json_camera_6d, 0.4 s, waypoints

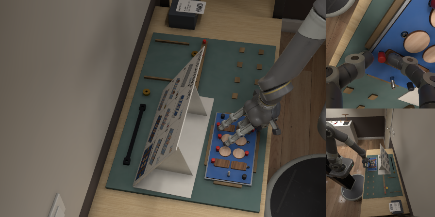R 309 64 1762, -7 48 87, -94 25 -22, 21, tips 0 -23 176, 30 112 167, 0 21 177, -30 110 168. Base. Camera 1487, -4 -62 -78
{"arm": {"position": [0.309, 0.064, 1.762], "rotation": [0.319, 0.840, -0.439, -0.945, 0.245, -0.217], "gripper": 0.021, "thumb": [0.000, -0.023, 0.176], "index": [0.030, 0.112, 0.167], "middle": [0.000, 0.021, 0.177], "ring": [-0.030, 0.110, 0.168]}, "base": [0.000, 0.000, 0.000]}

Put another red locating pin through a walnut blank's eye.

{"arm": {"position": [0.309, 0.062, 1.759], "rotation": [0.318, 0.842, -0.437, -0.945, 0.243, -0.219], "gripper": 0.025, "thumb": [0.000, -0.024, 0.176], "index": [0.030, 0.125, 0.157], "middle": [0.000, 0.025, 0.178], "ring": [-0.030, 0.123, 0.158]}, "base": [0.000, 0.000, 0.000]}
